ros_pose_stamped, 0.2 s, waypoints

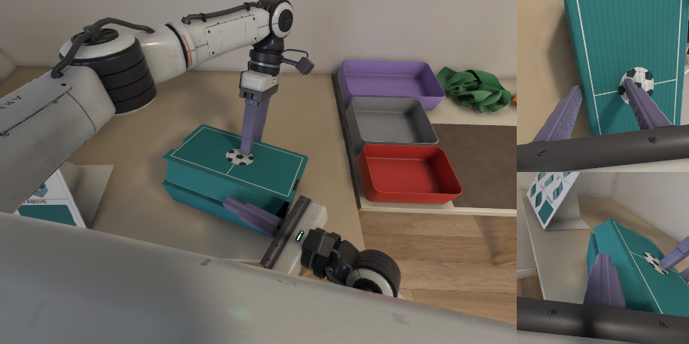R 307 102 134, 37 89 -28, 93 -36 8, 0. L 487 105 102, -46 8 -88, -87 14 47, 68. Base. Head 12 58. Camera 137 14 547, 52 11 -85, 21 -98 0
right_pose: {position: {x: 0.3068, y: 0.1022, z: 0.1335}, orientation: {x: -0.645, y: -0.472, z: -0.513, w: 0.312}}
right_gripper: {position: 0.0000}
left_pose: {position: {x: 0.4872, y: 0.1052, z: 0.1019}, orientation: {x: 0.630, y: -0.738, z: -0.185, w: 0.156}}
left_gripper: {position: 0.0679}
base: {forward: 0.0000, left: 0.0000, turn_left: 0.000}
head: {pan: 0.208, tilt: 1.012}

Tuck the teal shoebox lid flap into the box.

right_pose: {position: {x: 0.3094, y: 0.1021, z: 0.1293}, orientation: {x: -0.645, y: -0.472, z: -0.513, w: 0.312}}
left_pose: {position: {x: 0.4872, y: 0.1052, z: 0.1013}, orientation: {x: 0.631, y: -0.738, z: -0.184, w: 0.155}}
left_gripper: {position: 0.0678}
base: {forward: -0.0001, left: 0.0000, turn_left: 0.000}
